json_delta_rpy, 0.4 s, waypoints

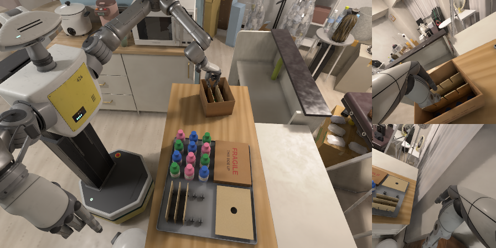R 473 -405 431, 0 0 -100, 98 -20 0, 71, tips 9 -10 133, 17 108 136, 6 47 81, -11 43 72. L 615 426 161, 1 -2 -100, -88 -47 0, 2, tips 16 -37 135, 17 -64 136, 7 -47 80, -11 -43 71. Base. Camera 737 -446 900, -19 59 -78, 95 30 0

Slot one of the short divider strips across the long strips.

{"right": {"position": {"x": 1.9, "y": -1.7, "z": -1.2}, "rotation": {"roll": 0.1, "pitch": 0.0, "yaw": 0.0}, "thumb": {"thumb_x": 0.0, "thumb_y": 0.3, "thumb_z": 0.1}, "index": {"index_x": 0.5, "index_y": 4.6, "index_z": -1.3}, "middle": {"middle_x": -0.3, "middle_y": 0.1, "middle_z": 0.8}, "ring": {"ring_x": 0.0, "ring_y": 0.0, "ring_z": -0.1}}, "left": {"position": {"x": 12.4, "y": -147.8, "z": 6.2}, "rotation": {"roll": 0.9, "pitch": -1.3, "yaw": -4.5}, "grip": 0.03, "thumb": {"thumb_x": 0.3, "thumb_y": 0.6, "thumb_z": 0.0}, "index": {"index_x": -0.1, "index_y": -1.4, "index_z": -0.6}, "middle": {"middle_x": 0.0, "middle_y": -0.6, "middle_z": -0.4}, "ring": {"ring_x": 0.0, "ring_y": 0.2, "ring_z": -0.5}}}
